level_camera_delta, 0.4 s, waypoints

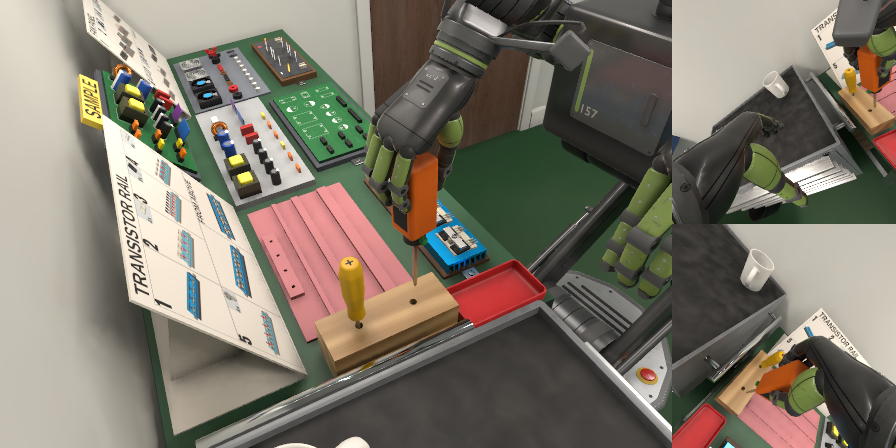R 60 362 439, -2 100 5, -82 1 -57, 35, tips 15 22 124, 20 72 125, 4 72 126, -12 72 121, -28 66 109. L 244 307 293, 0 100 0, 87 0 49, 96, tips 15 12 123, 21 -106 124, 4 -106 125, -13 -107 122, -28 -104 102. Base. Camera 1431, -7 68 73, 100 10 0

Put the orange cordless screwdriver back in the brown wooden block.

R494507486500507500485t500541483i500475492m501486495r501493498l500500500 L500500501 B500500500
